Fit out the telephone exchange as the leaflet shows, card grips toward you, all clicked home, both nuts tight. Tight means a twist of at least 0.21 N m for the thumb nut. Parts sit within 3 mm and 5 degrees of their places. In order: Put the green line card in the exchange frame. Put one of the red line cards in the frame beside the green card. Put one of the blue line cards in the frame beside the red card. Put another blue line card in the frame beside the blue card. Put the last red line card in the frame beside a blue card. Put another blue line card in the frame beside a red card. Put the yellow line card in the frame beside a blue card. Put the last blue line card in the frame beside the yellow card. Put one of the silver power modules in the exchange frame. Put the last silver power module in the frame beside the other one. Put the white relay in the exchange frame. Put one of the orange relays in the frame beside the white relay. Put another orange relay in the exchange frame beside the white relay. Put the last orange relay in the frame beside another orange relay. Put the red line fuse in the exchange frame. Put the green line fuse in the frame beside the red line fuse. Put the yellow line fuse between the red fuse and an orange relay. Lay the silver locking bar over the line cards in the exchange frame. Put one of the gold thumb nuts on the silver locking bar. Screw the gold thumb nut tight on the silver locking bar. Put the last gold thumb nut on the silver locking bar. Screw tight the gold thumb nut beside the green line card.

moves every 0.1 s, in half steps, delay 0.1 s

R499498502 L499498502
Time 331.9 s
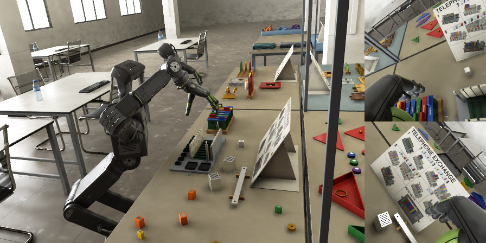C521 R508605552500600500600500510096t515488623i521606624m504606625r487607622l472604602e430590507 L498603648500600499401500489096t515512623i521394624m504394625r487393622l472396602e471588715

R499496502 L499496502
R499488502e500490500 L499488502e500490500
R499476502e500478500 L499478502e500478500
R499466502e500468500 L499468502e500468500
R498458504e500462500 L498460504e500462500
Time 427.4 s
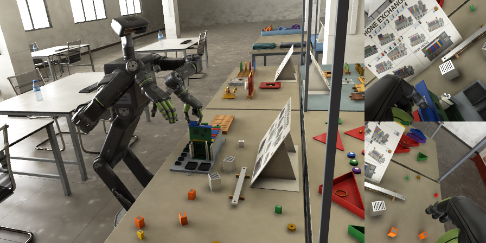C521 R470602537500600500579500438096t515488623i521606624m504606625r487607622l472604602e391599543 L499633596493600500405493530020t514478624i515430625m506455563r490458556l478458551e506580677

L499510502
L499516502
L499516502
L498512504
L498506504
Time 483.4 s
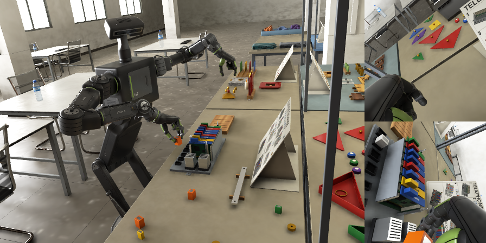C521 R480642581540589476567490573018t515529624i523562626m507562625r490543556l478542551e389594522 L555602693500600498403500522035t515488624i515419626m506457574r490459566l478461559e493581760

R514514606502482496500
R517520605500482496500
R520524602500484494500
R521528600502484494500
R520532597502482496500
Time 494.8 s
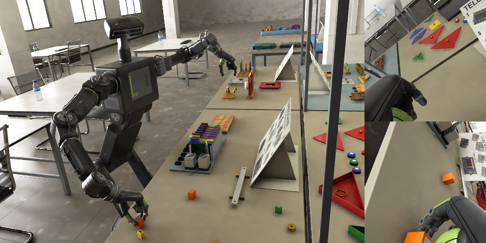C521 R441679480527593475569500573019t515529624i524562626m506563625r490540563l479539557e375597524 L555602693500600498403500522035t515488624i515419626m506457574r490459566l478461559e493581760

R499496502r500500497
R501490503i498486495r500500497l500500498
R501466507500498500500r500500497l501501498
R503440519
R511430546499496497500r500501498l500501498
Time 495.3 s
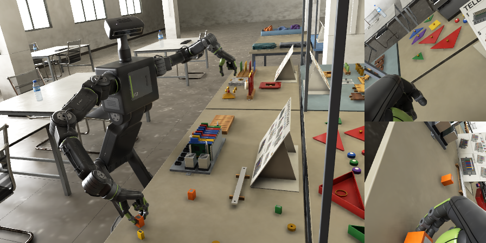C521 R442672482527593475568500573018t515528624i524561626m506562625r490540559l479540554e371593524 L555602693500600498403500522035t515488624i515419626m506457574r490459566l478461559e493581760

R520434571500494496500
R526438583502492496500
R528440583502492496500r499501498l500501498
R528444588502492494500
R529448590502492494500
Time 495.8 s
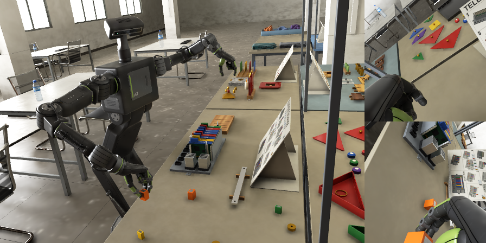C521 R448657501532592477564498577018t515528624i524561626m506562625r490541557l478541551e360586528 L555602693500600498403500522035t515488624i515419626m506457574r490459566l478461559e493581760

R528454592502492496500r500502499
R527464596502492496500
R530472599502492494500
R531478600502492494500
R530484599502492494500
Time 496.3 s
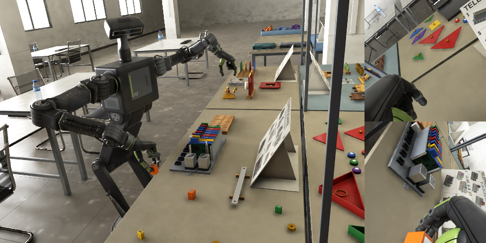C521 R456647528537591480558494582018t515528624i524561626m506562625r490543555l478542551e357584529 L555602693500600498403500522035t515488624i515419626m506457574r490459566l478461559e493581760

R530486599502492494500
R530490599502490496500
R530494599502490496500
R531498602502492494500
R531500602502492494500
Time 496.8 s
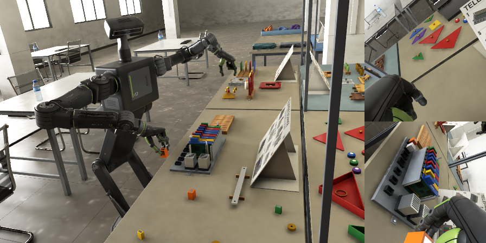C521 R465645555542589484550491586018t515528624i524561626m506562625r490543555l478542551e365588526 L555602693500600498403500522035t515488624i515419626m506457574r490459566l478461559e493581760

R531502600502492494500e564518482
R530504599502492494500
R530506599502490494500
R530510599502492496500
R528514599502492496500
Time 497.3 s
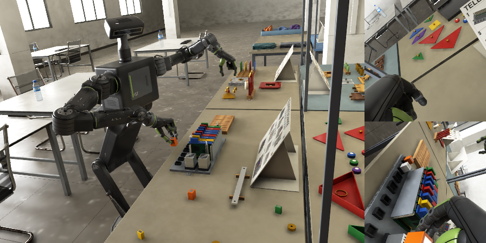C521 R474646583547588490542488590018t515528624i524561626m506562625r490543555l478542551e385596522 L555602693500600498403500522035t515488624i515419626m506457574r490459566l478461559e493580760

R528520599502492494500
R527526596502492494500
R528532594502492494500
R526538592502492494500
R525542589502492496500
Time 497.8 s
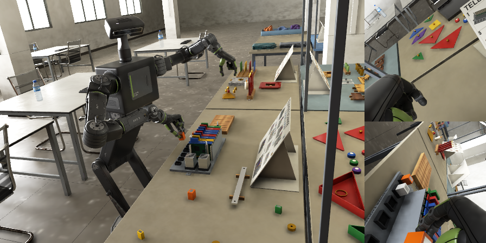C521 R483655613551586495534484593018t515528624i524561626m506562625r490543555l478542551e409616530 L555602693500600498403500522035t515488624i515419626m506457574r490459566l478461559e493580760

R522544586502492496500
R520544580502494494500
R514544558502496496500
R506540533501496498500
R502524512
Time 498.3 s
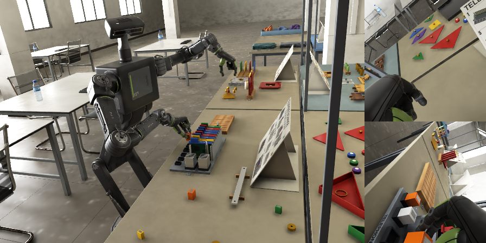C521 R489666630553585499530483594018t515528624i524561626m506562625r490543555l478542551e419631543 L555602694500600498403500522035t515488624i515419626m506457574r490459566l478461559e493580760

R497506501t503525491m500490496
hold
hold
hold
hold
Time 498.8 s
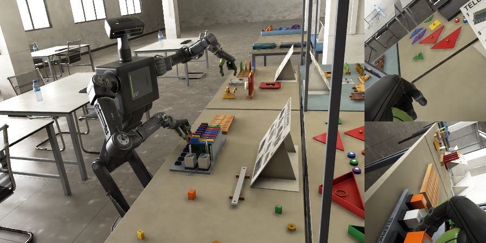C521 R489668631554584499529482594018t515529624i524561626m507563625r490543555l478542551e419631544 L555602693500600498403500522035t515488624i515419626m506457574r490459566l478461559e493580760

hold
R499498497
hold
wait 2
R497506501503506499500
R497516501507512499500
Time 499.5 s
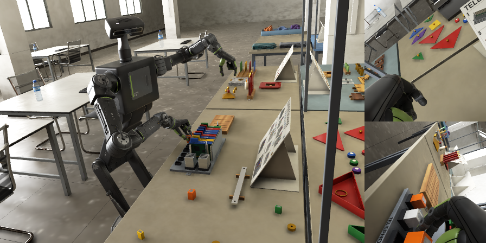C521 R489668631554584499529482594018t515529624i524561626m507563625r490543555l478542551e418632544 L555602693500600498403500522035t515488624i515419626m506457574r490459566l478461559e493580760

R496518500505510498500
R494514498
R491506496
R487502495499500502500
R494500498493500510500e528484495
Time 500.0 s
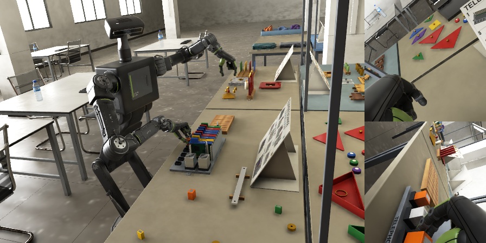C521 R488672631554584499534479592018t515529624i524561626m507563625r490543555l478542551e413636546 L555602693500600498403500522035t515488624i515419626m506457574r490459566l478461559e493580760

R504502502487500521500
R509504504484500528500
R511504505486500529500
R507508503490500518500
R502514501t504524492i497485495
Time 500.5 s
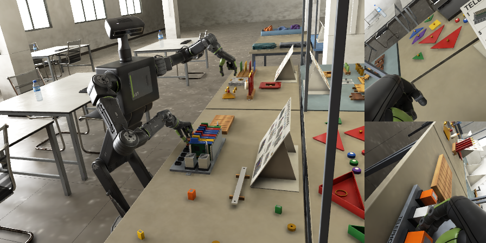C521 R490673632537592489537496593018t515529624i524562626m507563625r490543555l478542551e429630548 L555602694500600498403500522035t515488624i515419626m506457574r490459566l478461559e493581760

R498520499
R497522497
R499516497
R499516497
hold
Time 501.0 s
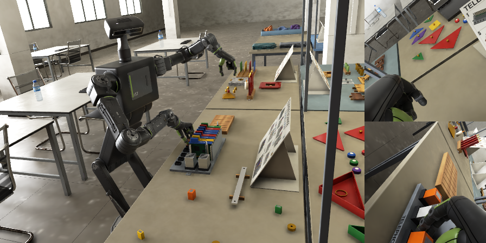C521 R490675632537592489537497593018t514528624i524561626m506562625r490543555l478542551e428631549 L555602693500600498403500522035t515488624i515419626m506457574r490459566l478461559e493581760

Rt503524492i498487495m499489495
Rt502518495i499490497m499491497
R499510497t501506499i500497499m500497499
R500506496t501499500i500501500m501501500
R500502496t501497500i500503500m501504500
R499498497t500496500i499505500m500506500
R497486497t500493500i500510500m500510501r500498504l500499504
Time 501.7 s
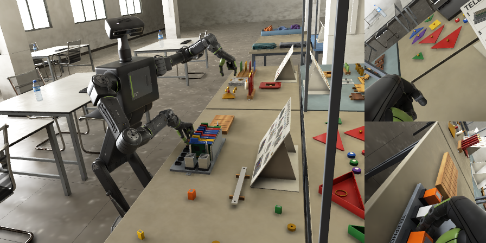C521 R490675632536593488537497593025t514525624i524564626m507564625r490543555l478542551e428630548 L555602694500600498403500522035t515488624i515419626m506457574r490459566l478461559e493581760

R497470497t500497500i500508500m500510501r500499503l500499503
R495450491500504500500t501499500i500504500m500508500r500498506l501498505
R490438478500510500500t501501500m500501500l500500503
R480448446500522500500m500498500l500500503
R472466417500534500500r500500502l500500502
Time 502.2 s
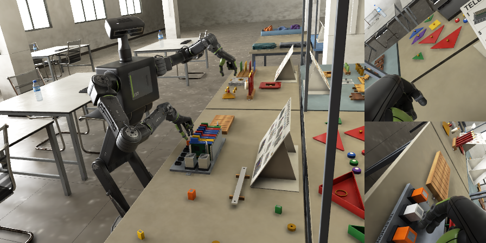C521 R487662623534593484548497588035t515522624i524572626m507573625r490541562l478540557e427626544 L555602694500600498403500522035t515488624i515419626m506457574r490459566l478461559e493581760

R467476404500540500500r500500502
R466478401498540499500m500499500r500500502l500500501
R468478402498540499500r500500502l500500501
R469480404499540502500r500500502
R470480402499540502500
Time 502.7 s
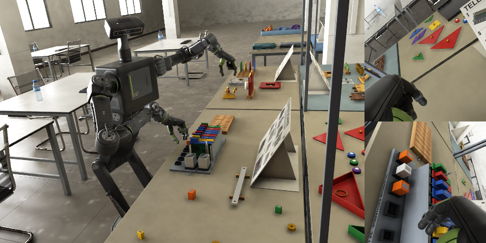C521 R479657598527593474575497566034t515522624i524572626m507571625r490540565l478540559e406622533 L555602693500600498403500522035t515488624i515419626m506457574r490459566l478461559e493581760

R470480401497540501500l501499501
R474484398500542500500e434460476
R481490396500542500500
R491492394497542501500
R497496394499544502500
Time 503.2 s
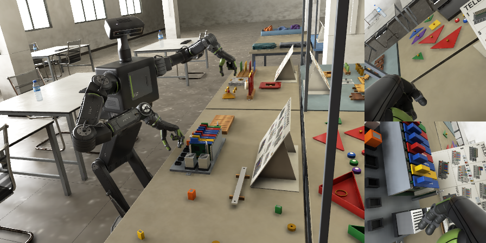C521 R473654570514593465595498533034t515522624i524572626m507571625r490540566l479539560e388612527 L555602693500600498403500522035t515488624i515419626m506457574r490459566l478461559e493581760

R506502394500544500500
R514506395500542500500
R522512396499542502500
R527514396497542501500
R534518399498540499500
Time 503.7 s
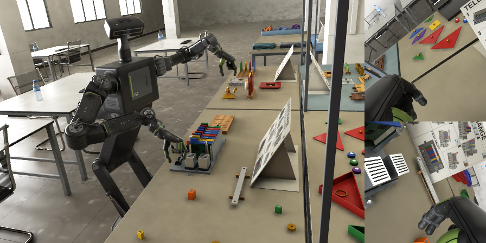C521 R478656541497593463600500492034t515522624i524572626m507571625r490540566l479539560e386610526 L555602693500600498403500522035t515488624i515419626m506457574r490459566l478461559e493581760

R537520403500540500500e537506500
R537520407500538500500e544510503
R536518411498536499500e545514506
R530516430498530499500
R522510448498522499500
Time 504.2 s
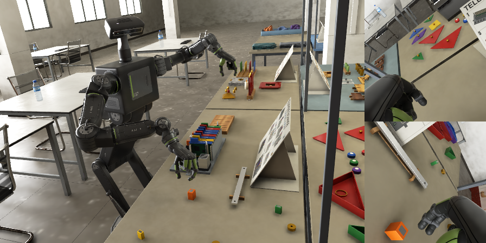C521 R488662515484593467590500457034t515522624i524572626m507571625r490540566l479539560e397613527 L555602693500600498403500522035t515488624i515419626m506457574r490459566l478461559e493581760

R511504474
hold
R497498501
hold
hold
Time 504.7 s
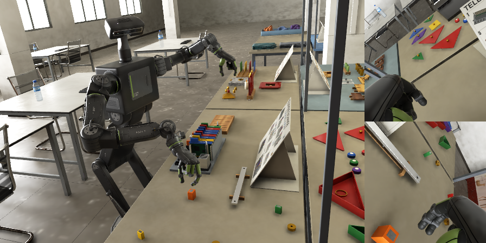C521 R489663513483593467589500455034t515522624i524572626m507571625r490540566l479539560e399614528 L555602693500600498403500522035t515488624i515419626m506457574r490459566l478461559e492581760

hold
R504516510500502500500t500499500i500501500m500502500
R507534520
R508548523500502500500m500501500
R506554518
R502552512
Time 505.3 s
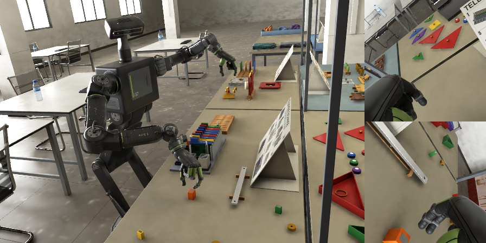C521 R490671517483593467588500453037t515521624i524572626m507573625r490540566l479539560e402619531 L555602693500600498403500522035t515488624i515419626m506457574r490459566l478461559e492581760

R498540504
R497520501
hold
R498498499
hold
Rt500505500i500494500m500495500
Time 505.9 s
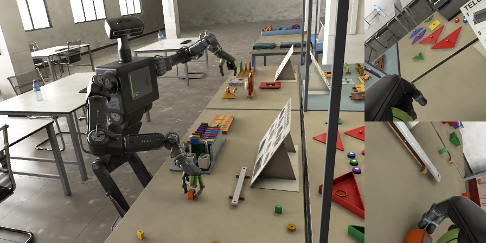C521 R491678518483593467588500453037t515521624i524572626m507573625r490540566l479539560e402622532 L555602693500600498403500522035t515488624i515419626m506457574r490459566l478461559e492581760

hold
Rt500505500i500494500m500495500
Rt500504500i500494500m500494500
Rt500504500i500494500m500495500
Rt500504500i500493500m500494500
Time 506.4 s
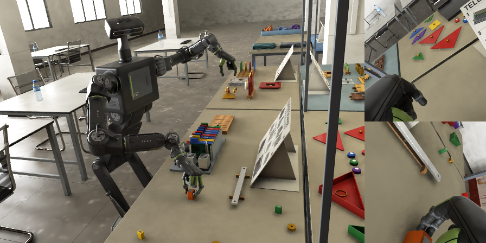C521 R491678518483593467588500453022t515527625i524564626m507565626r490540566l479539560e402622532 L555602693500600498403500522035t515488624i515419626m506457574r490459566l478461559e492581760

Rt500504499i500497499m500498499
Rt501514496i499494497m499494497r500500498l500500498
R498494499t502523492i498490496m499491495r500500497
R498478499t503525491i498488496m499489495r500500497l501500497
R498458499i498487496r500500497
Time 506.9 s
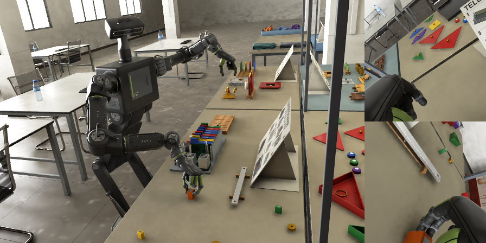C521 R491675518483593467588500453018t515529624i524563626m506563625r490540563l479539557e402621532 L555602693500600498403500522035t515488624i515419626m506457574r490459566l478461559e492581760

R496446498t502523492r500500497l501501497e499476487
R497442501r500500497e502474486
R497450501r500500497l500500498
R498462499r500500497l500500498
R498480499
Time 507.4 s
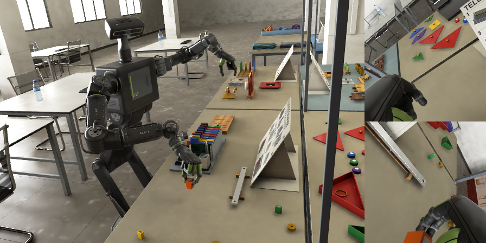C521 R491663518483593467588499453018t515529624i524562626m506563625r490540559l479540553e402616529 L555602693500600498403500522035t515488624i515419626m506457574r490459566l478461559e493581760

hold
Rr500501498l500501499
hold
hold
Rr499501499l500501499
R497498501
hold
Rr500502499
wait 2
B500498502
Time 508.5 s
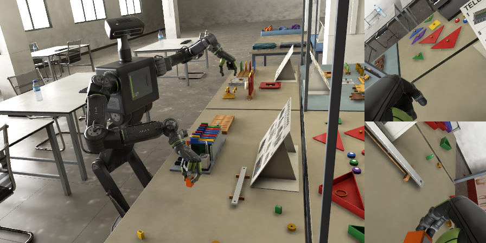C521 R491663518483593467588500453018t515529624i524562626m506563625r490543555l478542551e402615529 L555602693500600498403500522035t515488624i515419626m506457574r490459566l478461559e493581760

B499494508
B498488518
B498482527
B497475536
B496469544
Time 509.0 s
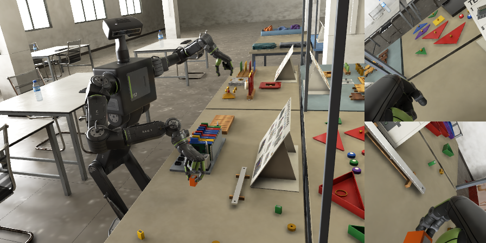C521 R496663519485593465592500460018t515529624i524562626m506563625r490543555l478542551e407615522 L547602699500600498401500515035t515488624i515419626m506457574r490459566l478461559e479581760

B496464552
B497460559
B496456565
B496452570
Ri497486495m500489496 B496449574
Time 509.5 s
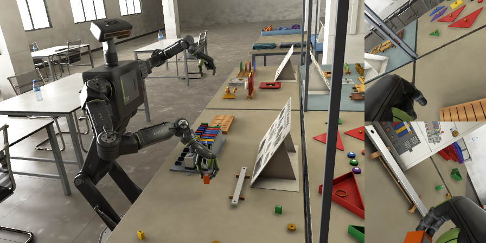C521 R511663522494593463598500482018t515529624i524562626m506563625r490543555l478542551e424615505 L519602709500600498400500491035t515488624i515419626m506457574r490459566l478461559e439581753

B496446577
B495445579
B496445580
B496445581
B496445579
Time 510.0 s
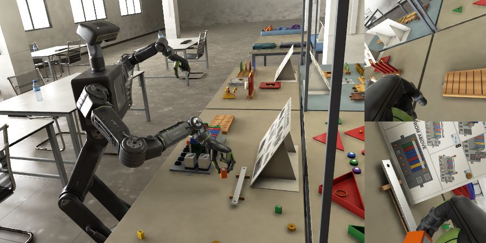C521 R529663532505593463599500513018t515529624i523562626m506563625r490543555l478542551e451615490 L480602712501600498408500462035t515488624i515419626m506457574r490459566l478461559e391581731

B496447577
B496450573
B496453569
B496456563
B496460557
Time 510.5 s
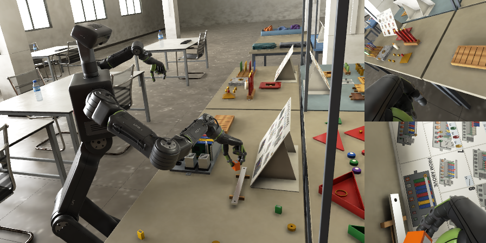C521 R542663545515593466592500539018t515529624i523562626m506563625r490543555l478542551e478615483 L447602705501600499421500438035t515488624i515419626m506457574r490459566l478461559e355581699

B496465550
B497471543
R497498501 B498477534
B498483525
B498489516
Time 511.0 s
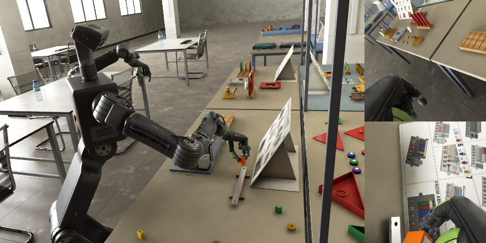C521 R548663553520593469585500553018t515529624i523562626m506563625r490543555l478542551e494616483 L429602697501600499432500427035t515488624i515419626m506457574r490459566l478461559e340581678

hold
hold
hold
hold
hold
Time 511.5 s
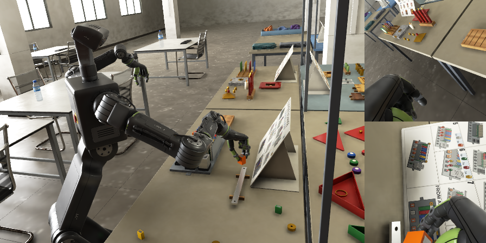C521 R548663554520593468585500553018t515529624i523562626m506563625r490543555l478542551e495616483 L428603698501600499432500426035t515488624i515419626m506457574r490459566l478461559e339581676

hold
R480490502501496498500
R456482512499492497500
R433474519500488496500
R418468524500486496500
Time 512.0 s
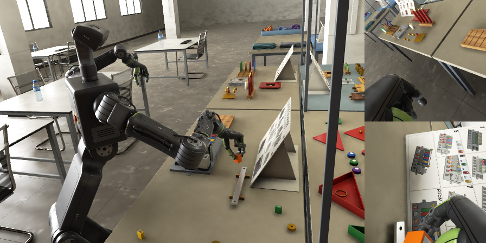C521 R537659557525592470581498559018t515529624i523562626m506563625r490543555l478542551e494616481 L428602697501600499432500427035t515488624i515419626m506457574r490459566l478461559e338581676

R411464525500486496500
R410464527500484496500
R408464526500484496500
R407462526500484496500e509504525
R407462526500484496500
